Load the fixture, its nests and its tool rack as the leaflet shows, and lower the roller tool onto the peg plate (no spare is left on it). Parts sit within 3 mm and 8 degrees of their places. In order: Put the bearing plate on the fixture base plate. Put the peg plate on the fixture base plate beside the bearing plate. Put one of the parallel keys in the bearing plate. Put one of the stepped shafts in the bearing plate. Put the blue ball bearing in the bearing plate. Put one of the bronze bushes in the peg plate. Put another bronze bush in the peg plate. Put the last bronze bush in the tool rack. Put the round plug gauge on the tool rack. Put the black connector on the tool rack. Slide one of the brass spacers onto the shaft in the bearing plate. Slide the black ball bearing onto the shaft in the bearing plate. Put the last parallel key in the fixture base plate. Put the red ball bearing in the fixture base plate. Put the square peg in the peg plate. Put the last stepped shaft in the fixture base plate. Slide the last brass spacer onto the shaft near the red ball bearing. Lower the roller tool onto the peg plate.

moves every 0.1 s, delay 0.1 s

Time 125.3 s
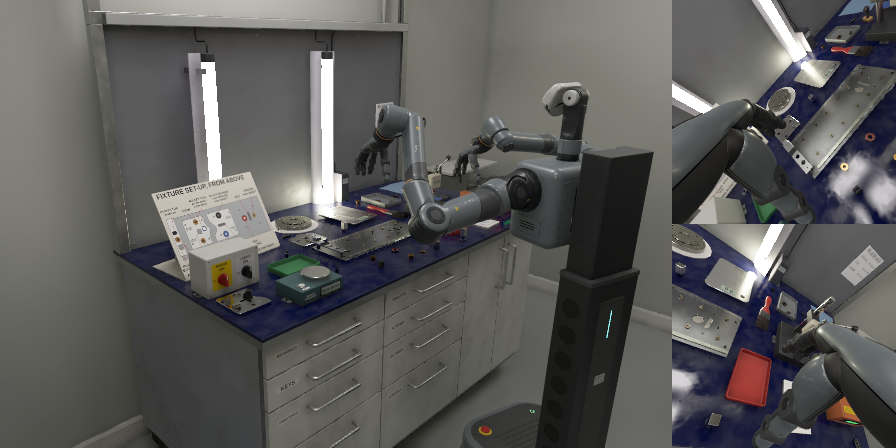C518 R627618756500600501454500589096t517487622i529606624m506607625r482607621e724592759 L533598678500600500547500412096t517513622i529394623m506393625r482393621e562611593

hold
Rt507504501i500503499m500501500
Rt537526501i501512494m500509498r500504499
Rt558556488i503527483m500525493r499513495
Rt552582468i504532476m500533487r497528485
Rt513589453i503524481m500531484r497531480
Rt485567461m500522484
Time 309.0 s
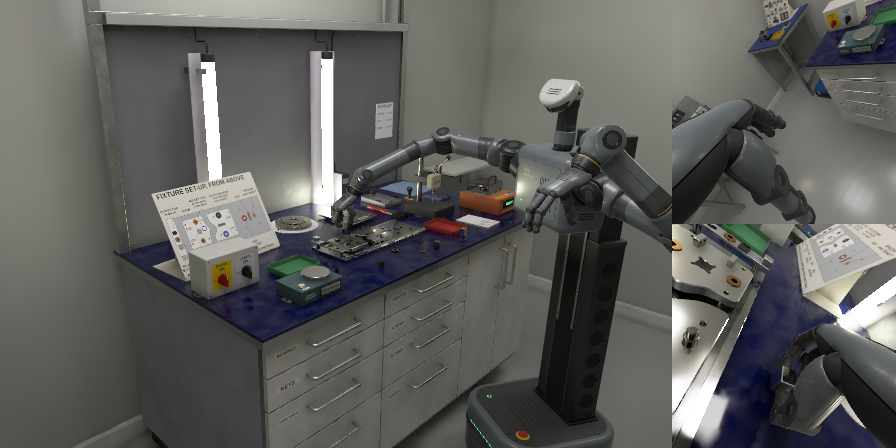C518 R510675774500600500413500450006t517529607i525560608m506544574r487540566e610590788 L627598555500600500597500525096t517513622i529394623m506393625r482393621e717611564

R500496500t502514495i499488494m500500497r500500497
R500493500m500500497r500500497
R500491500m500500497r500500497
R500489500m500500497r500500497
R500486500
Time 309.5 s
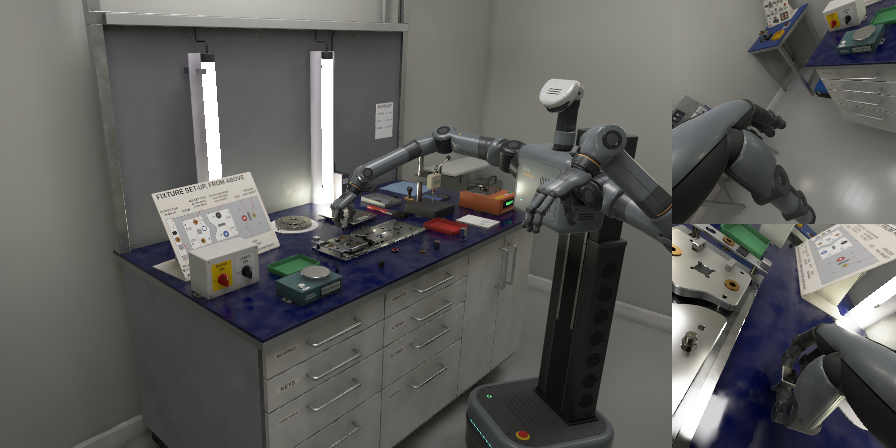C518 R510673774500600500413500450005t517530607i525561609m506544569r487540561e610589788 L627598555500600500597500525096t517513622i529394623m506393625r482393621e717611564

R501488500m500500497r500501498
hold
R500499500m500500497r500501498
hold
hold
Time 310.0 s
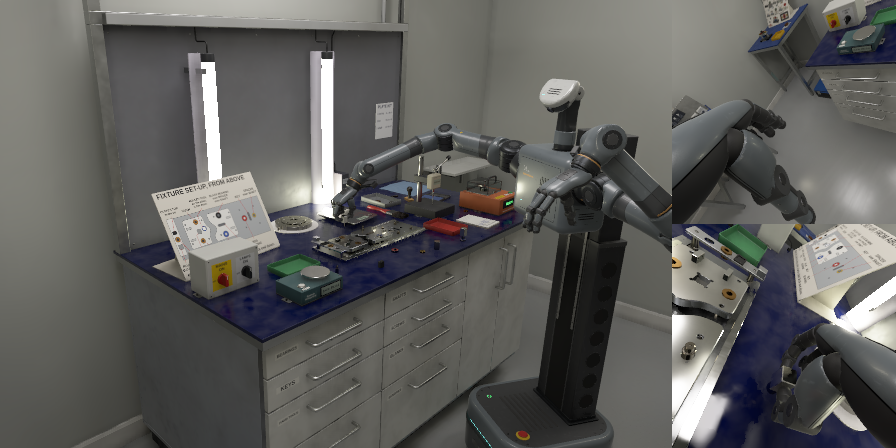C518 R510668774500600500413500450005t517530607i525561609m506544565r487541558e611587789 L628598555500600500597500525096t517513622i529394623m506393625r482393621e717611564

Rm500501499r500502499
hold
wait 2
R499495491
R498490482499500500500e498491496
R498486473
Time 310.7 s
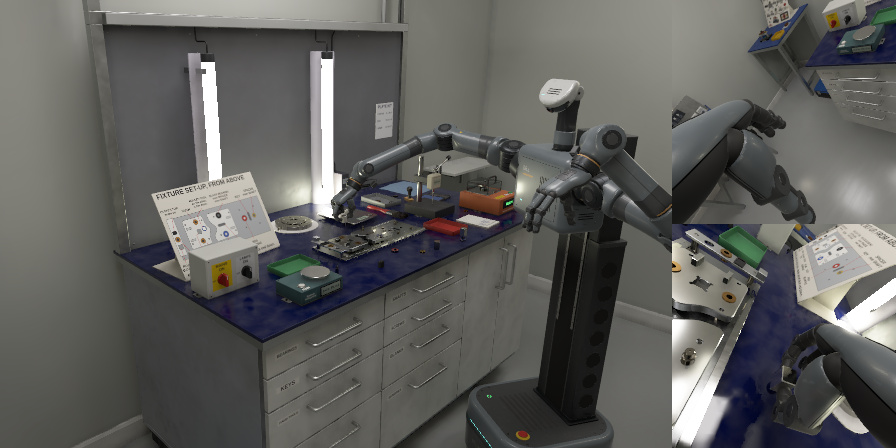C518 R509667771500600500413500450006t517530607i525561609m506545563r486543556e611586789 L627597556500600499597500525096t517513622i529394623m506393625r482393621e717611564

R498486466
R497487457
R496487452499500501500
R496488449e491488485
R496490448499500500500e488488480
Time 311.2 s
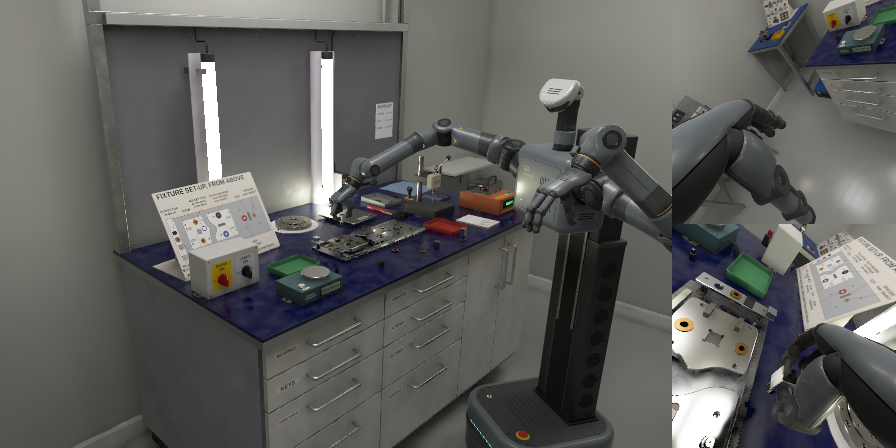C518 R507661750499600498413498451006t517530607i525561609m506545563r486543556e609581785 L627598555500600499597500525096t517513622i529394623m506393625r482393621e717611564

R496491447499500500500e486491478
R496494447499500501500e487494478
R496495447499500501500e486495475
R496497448e486495472
R496499450498500501500e486497471
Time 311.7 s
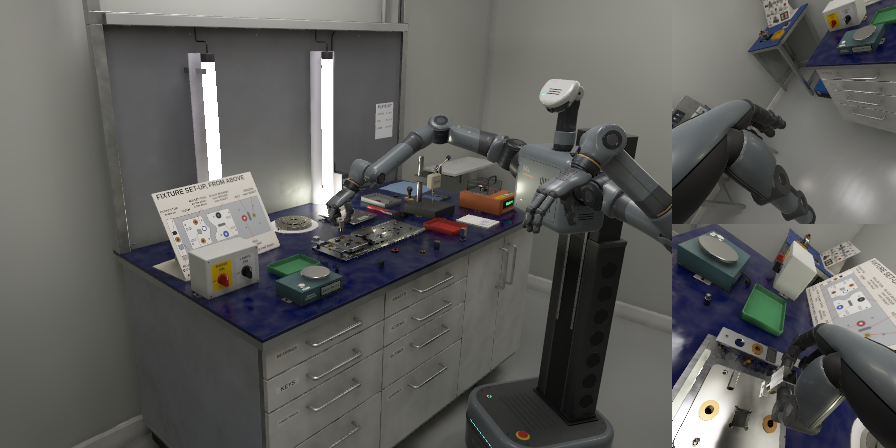C518 R505657722499600497413497451006t517530607i525561609m506545563r486543556e602576773 L628598555500600499597500525096t517513622i529394623m506393625r482393621e717611564

R496502452
R497505462
R498505471
R499504486
R500501496
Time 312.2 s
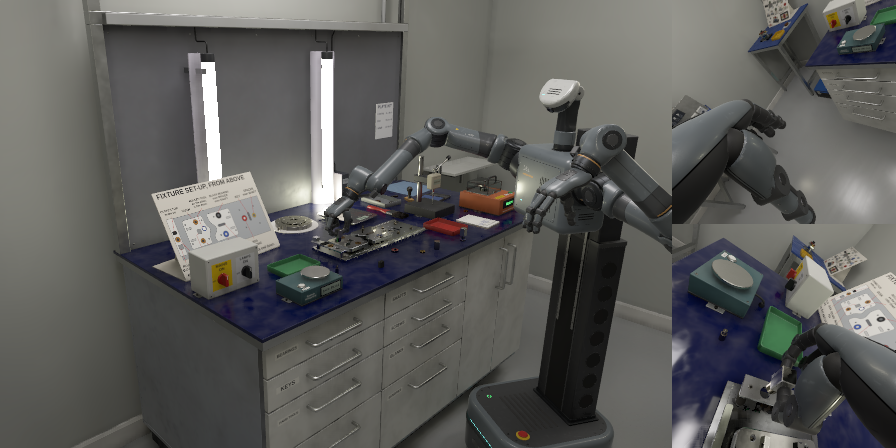C518 R503659701498600495413496450006t517530607i525561609m506545563r486543556e595577759 L627598555500600500597500525096t517513622i529394623m506393625r482393621e717611564

hold
hold
hold
hold
R498507502499499496500
R496513503499499492500
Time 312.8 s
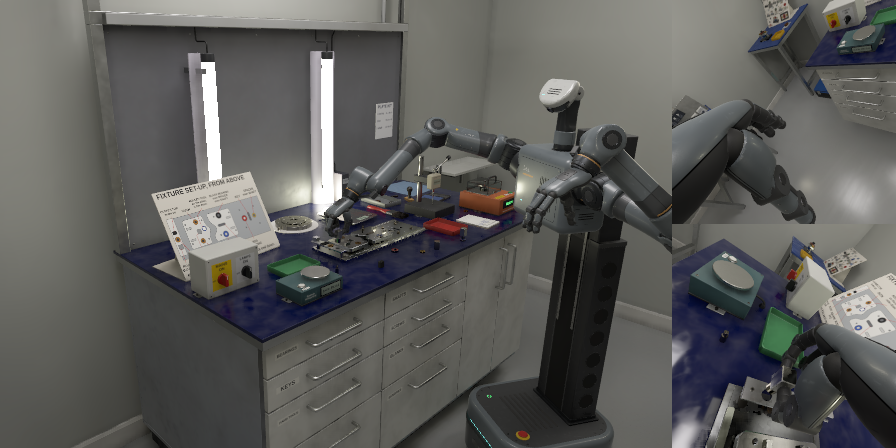C518 R502659701498600495413496451006t516530607i525561609m506545563r486543556e595577758 L627598555500600500597500525096t517513622i529394623m506393625r482393621e717611564

R497515503499499492500
R497511501499499494500
R499507500
R500503500
R499501500
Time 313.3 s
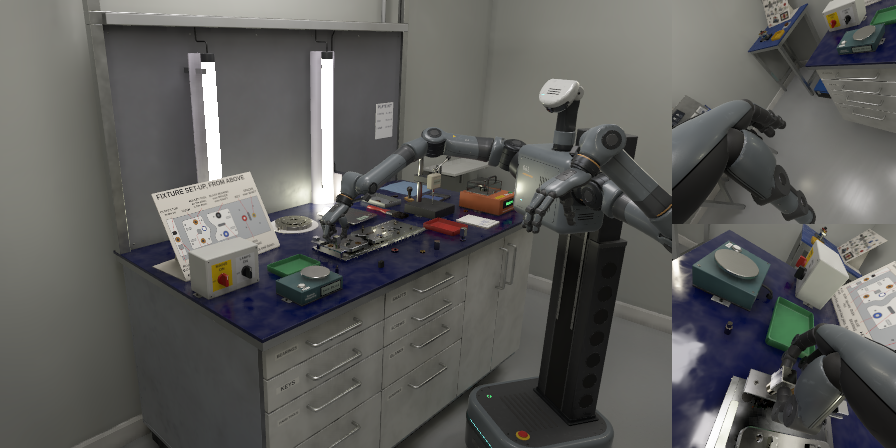C518 R501665702509599494414504449006t516530607i525561609m506545563r486543556e593586756 L627598555500600500597500525096t517513622i529394623m506393625r482393621e717611564

hold
R499501500500500501500
R499501500500500503500
R500501500501501505500
R502500500501501506500e502487501
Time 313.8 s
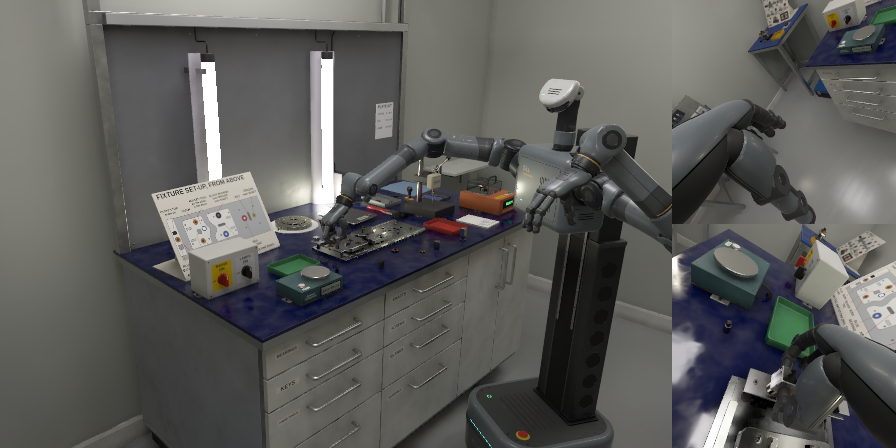C518 R501666702507600494414503449006t516530607i525561609m506545563r486543556e593586756 L627598555500600500597500525096t517513622i529394623m506393625r482393621e717611564

R502501500500500506500
R502501500500500504500
R501501500500500502500
hold
hold
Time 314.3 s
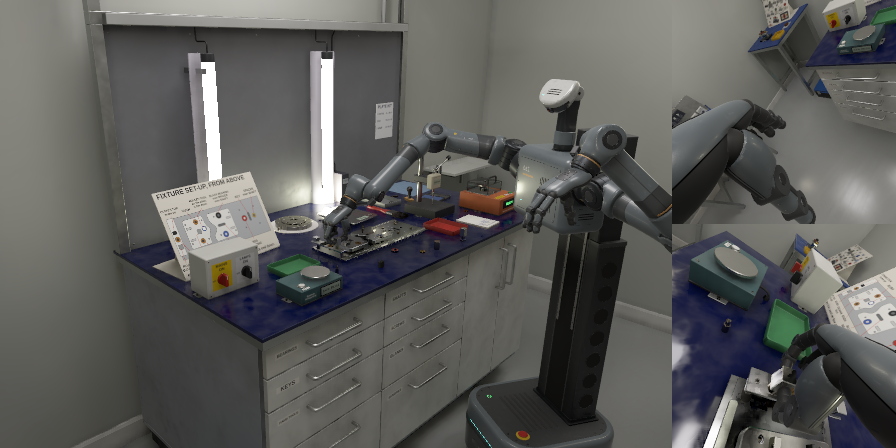C518 R501666702499600495414496449006t516530607i525561609m506545563r486543556e594581756 L627598555500600500597500525096t517513622i529394623m506393625r482393621e717611564

hold
R501503500
R501506500
R500506500
R500504500t504513494
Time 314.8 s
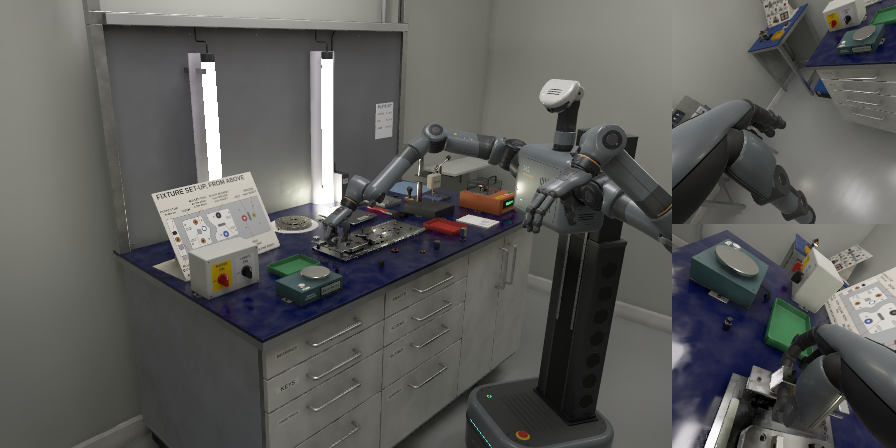C518 R502667702499600495414496449006t516530608i525561609m506545563r486543556e593582756 L628598555500600500597500525096t517513622i529394623m506393625r482393621e717611564

R500502500
hold
hold
Rt502510496i499490495
Rt501503499i500496499
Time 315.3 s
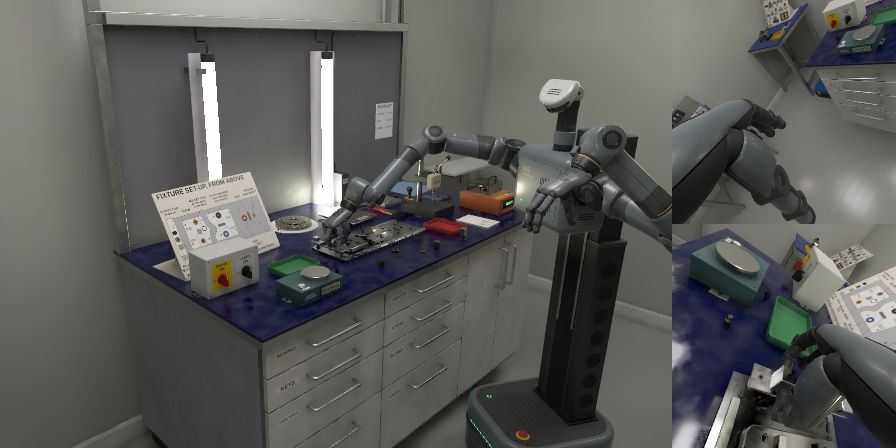C518 R501669702498600495414496449006t517530608i525561609m506545563r486543556e593583756 L627598555500600500597500525096t517513622i529394623m506393625r482393621e717611564

Rt500499500i500501500
Rt500498500
Rt500498500i500502500
Rt500498500i500503500
Rt500495501i500506500m500500502r500499502
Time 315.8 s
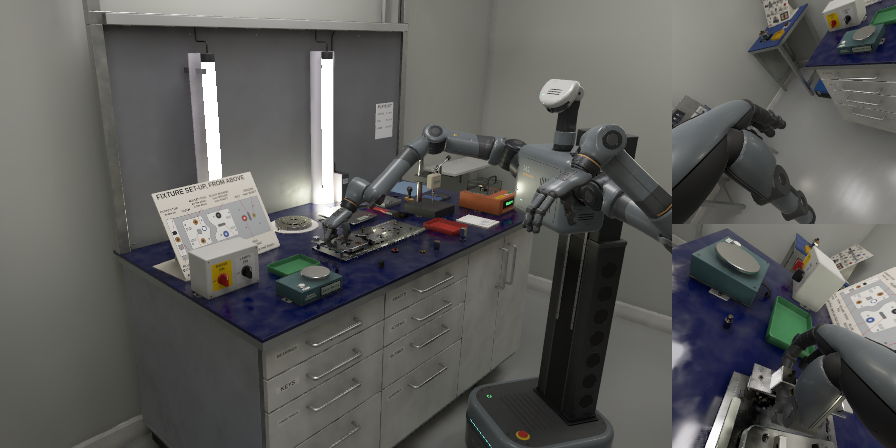C518 R501669702498600495414496449009t517528608i525562609m506545563r486543556e593583756 L628598555500600500597500525096t517513622i529394623m506393625r482393621e717611564

Rt501496500m500499506r500498505
Rt500498500i500503500m500500506r500497506
Rm500500506r500498507
Rt500501500m500500506r500499505
Rr500500504
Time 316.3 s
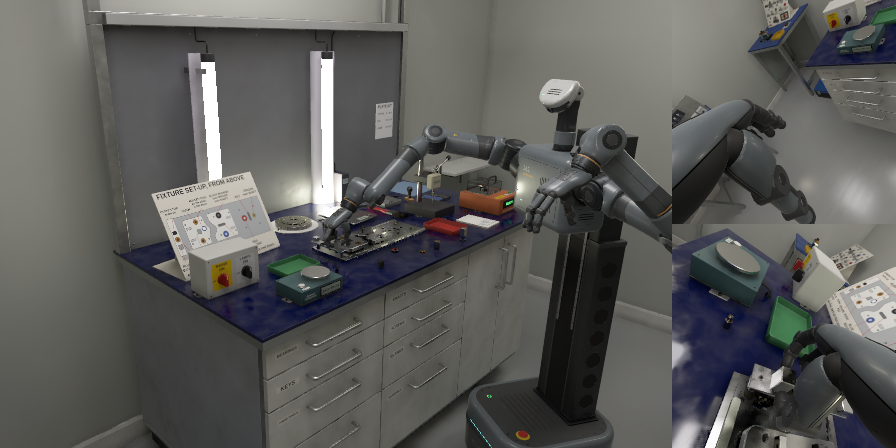C518 R501669701498600495414496449015t517524608i526568609m506545569r487540562e593583756 L628598555500600500597500525096t517513622i529394623m506393625r482393621e717611564

R500499500m500499503
R501491500m500500502
R503481499m500500501r500500501
R511476495501500500500
R521479490
